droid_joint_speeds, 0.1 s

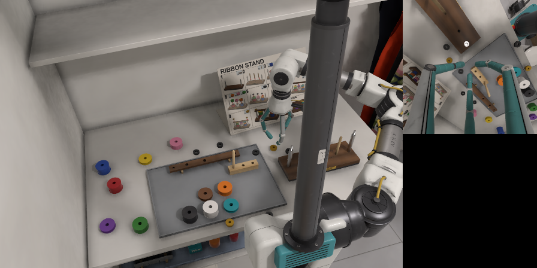R joints 108 48 -85 100 -81 102 122, 516 -173 177, 0 -1 -100, -37 93 0, 30, tips 0 -21 200, 18 11 199, -18 10 199. Torso joints 255. Base. Camera -339 273 1133, 70 -13 -70, -25 -97 -7

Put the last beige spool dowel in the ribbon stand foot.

[-0.06, -0.54, -0.02, -0.24, -0.05, -0.10, 0.28, 0.83, 0.000, 0.000, 0.000, 0.000, 0.000, 0.000, 0.000, 0.000, 0.000, 0.000, 0.000, 0.000, 0.00]
